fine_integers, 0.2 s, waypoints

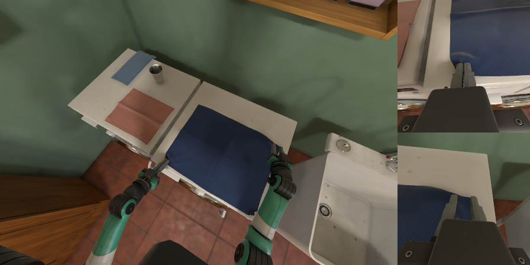R 577 -224 47, 82 0 -57, 0 -100 0, 24. L 261 216 18, 79 0 -62, 0 -100 0, 2. Base. Camera 249 27 669, 32 18 -93, 48 -88 0
57745,-22450,4660,-27851,89,-14519,2417,26055,21571,1823,28241,-44,13694,162,0,0,0

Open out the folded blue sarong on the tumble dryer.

57836,-22581,4383,-27974,48,-14330,2417,25962,21581,1796,28251,-35,13672,39,-7,-1,-1
